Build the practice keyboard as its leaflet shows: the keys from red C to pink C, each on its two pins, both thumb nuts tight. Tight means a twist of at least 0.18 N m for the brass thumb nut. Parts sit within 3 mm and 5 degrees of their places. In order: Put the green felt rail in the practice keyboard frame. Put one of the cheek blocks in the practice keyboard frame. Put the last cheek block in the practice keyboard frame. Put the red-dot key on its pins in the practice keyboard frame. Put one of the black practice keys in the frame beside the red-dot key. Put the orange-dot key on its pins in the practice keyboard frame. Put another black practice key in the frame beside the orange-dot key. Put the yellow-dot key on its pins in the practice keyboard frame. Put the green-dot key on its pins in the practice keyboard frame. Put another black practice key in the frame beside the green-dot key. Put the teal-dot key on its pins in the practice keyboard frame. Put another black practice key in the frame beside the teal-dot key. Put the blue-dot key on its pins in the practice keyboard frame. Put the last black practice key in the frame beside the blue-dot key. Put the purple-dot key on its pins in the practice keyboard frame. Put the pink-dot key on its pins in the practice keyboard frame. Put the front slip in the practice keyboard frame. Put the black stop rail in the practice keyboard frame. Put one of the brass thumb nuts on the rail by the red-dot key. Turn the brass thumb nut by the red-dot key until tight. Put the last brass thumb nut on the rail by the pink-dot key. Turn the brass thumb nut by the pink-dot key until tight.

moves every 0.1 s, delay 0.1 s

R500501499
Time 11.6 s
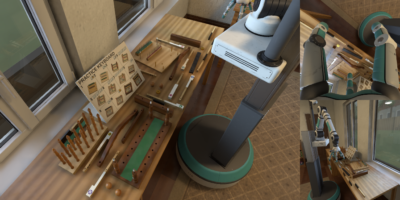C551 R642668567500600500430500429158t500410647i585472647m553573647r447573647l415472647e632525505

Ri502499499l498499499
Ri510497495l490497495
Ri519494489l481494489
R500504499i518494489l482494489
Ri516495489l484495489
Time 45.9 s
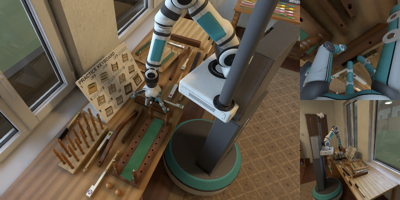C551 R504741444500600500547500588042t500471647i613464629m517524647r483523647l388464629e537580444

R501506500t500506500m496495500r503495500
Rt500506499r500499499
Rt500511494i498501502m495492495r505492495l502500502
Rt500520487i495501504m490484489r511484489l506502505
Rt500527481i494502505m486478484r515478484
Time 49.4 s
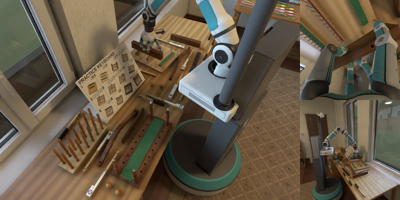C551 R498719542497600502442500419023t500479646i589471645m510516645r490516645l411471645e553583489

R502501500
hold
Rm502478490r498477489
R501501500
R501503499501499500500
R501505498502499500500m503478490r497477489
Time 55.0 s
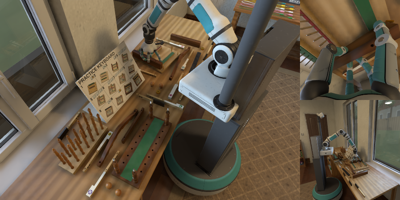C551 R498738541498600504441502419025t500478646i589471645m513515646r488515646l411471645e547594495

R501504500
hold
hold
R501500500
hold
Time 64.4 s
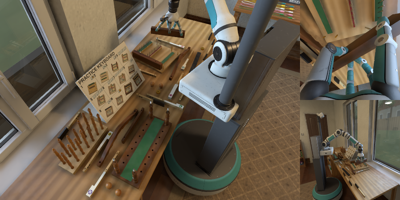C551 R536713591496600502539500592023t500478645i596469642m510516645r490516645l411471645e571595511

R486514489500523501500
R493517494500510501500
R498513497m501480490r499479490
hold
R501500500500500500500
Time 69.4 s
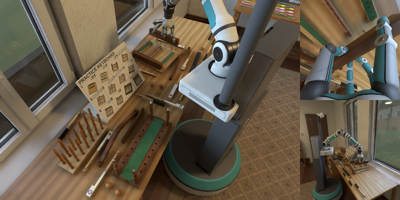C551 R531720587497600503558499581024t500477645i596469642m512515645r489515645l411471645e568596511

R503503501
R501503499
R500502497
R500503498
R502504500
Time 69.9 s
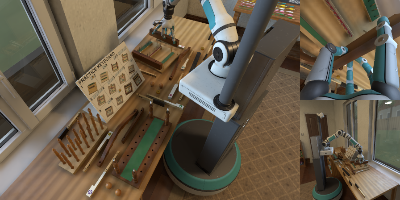C551 R531722587498600503558499581024t500477645i596469642m512515645r488515646l411471645e567598511

R503504501
hold
hold
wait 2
R501500499
R501501499
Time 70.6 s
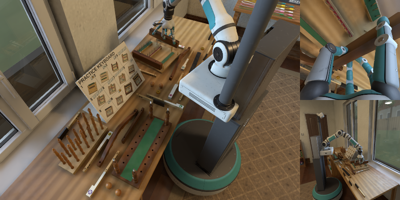C551 R532723587498600503558499581025t500477645i596469642m512515645r487515646l411471645e568598512

R500501500
R500501501
R501500502
R503501502
R504501501t500528481m506481493
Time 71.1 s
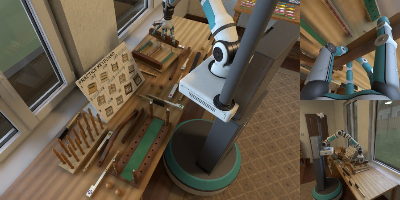C551 R531722587498600503558499581025t500477645i596469642m513515645r487515646l411471645e567598512

R504501499
R503500497
R501501497
R498501498
R497501500m505481492r497479490
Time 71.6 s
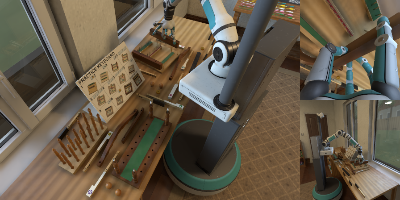C551 R532723587498600503558499581025t500477645i596469642m513515645r487514646l411471645e567598512

R499501502
R501501503
R503501501
R504500500m504481492r498479489
hold
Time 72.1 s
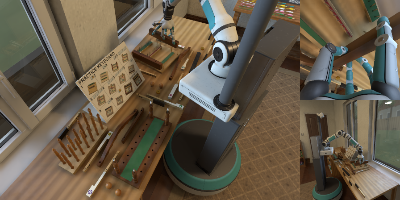C551 R531723587498600503558499581025t500477645i596469642m513515645r487515646l411471645e567598512

hold
R501501499
hold
R501499500499500498500
R501497501497500496500
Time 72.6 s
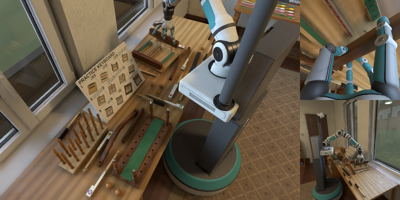C551 R531723587498600503558499581025t500477645i596469642m513515645r487515646l411471645e567598512

R501496501496500494500
R501496501497500494500m503482492r499479490
R502499502
R502502501
R501502499
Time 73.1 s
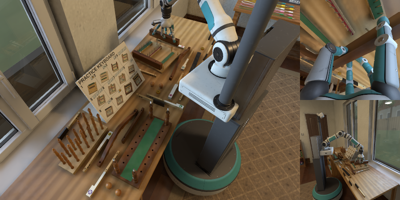C551 R532721588506600498558498581025t500477645i596469642m513515645r487515646l411471645e565601513

R499503497
R500504498
R502504500m502482493r500479489
R503503501
hold
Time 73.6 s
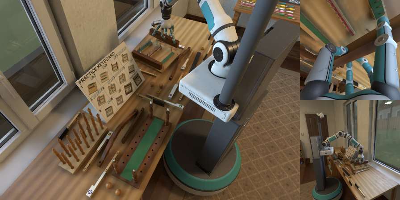C551 R532722587506600498558498581025t500477645i596469642m513515645r487515646l411471645e565601513

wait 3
R500501501r502479489
hold
R501501501
R503501500
R504500499
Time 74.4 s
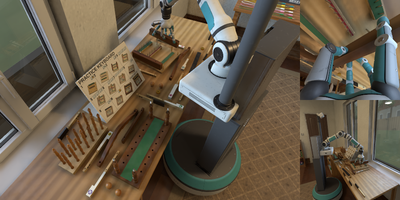C551 R531722588506600498558498581026t500478645i596469642m513515645r487515646l411471645e565602513

R503500498
R501501497m500482492r502479488
R499501498
R498501500
R499501502
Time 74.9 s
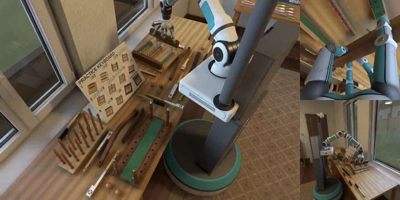C551 R532722587506600499558498581025t500478645i596469642m513515645r487515646l411471645e565601513

R501501503
R503501503
R505501501
hold
R502500498
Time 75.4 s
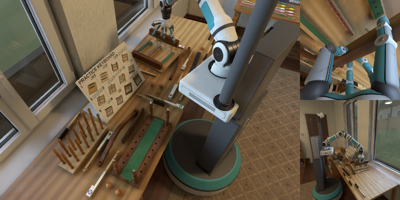C551 R532722588506600498558498581025t500478645i596469642m513515645r487515646l411471645e565602513

R500500498m499483492r503478488
hold
hold
hold
R501500500498500498500
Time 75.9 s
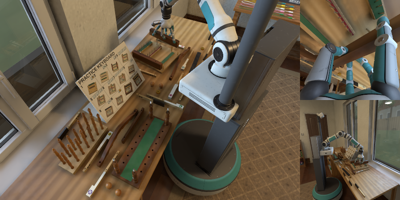C551 R532722587506600498558498581025t500478645i596469642m513515645r487515646l411471645e565601513

R501497500496500496500
R501497500495499495500
R501500501
R502502501
R501502499
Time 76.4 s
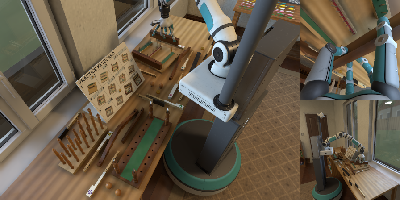C551 R531722588511599493558499582025t500478645i596469642m513515645r487515646l411471645e564605514

R500502497
R501503498m498483492r504479488
R503503500
R503503501
hold
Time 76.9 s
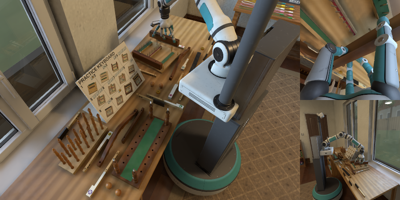C551 R531723587511599494558499582025t500478645i596469642m513515645r487515646l411471645e564605514

hold
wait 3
R502501499501500501500
R503503498502501502500
R503504499502501502500
R503504500m497483492r505479488
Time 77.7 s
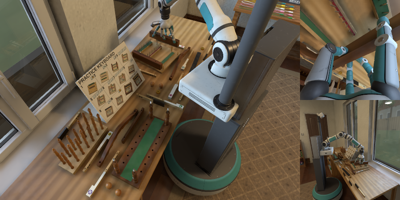C551 R532724587509599495558498581025t500478645i596469642m513515645r488515646l411471645e564604514

R502503500500500501500
R500503498
R500503499
R500505500
R501506501
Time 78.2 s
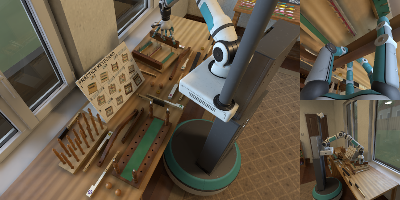C551 R532726587508600496558499581025t500478645i596469642m513516646r488515646l411471645e564605514

R502506501
R502506500
R501506500m496482491
R501505500
R501505500
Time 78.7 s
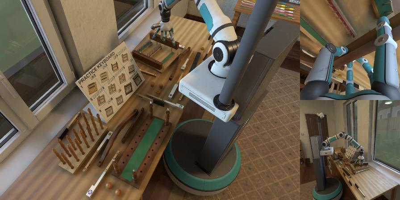C551 R532729587508600496558499581025t500478645i596469642m513516646r488515646l411471645e564607515

R501505500
R502506500
R502506500
R501506499
R501505499
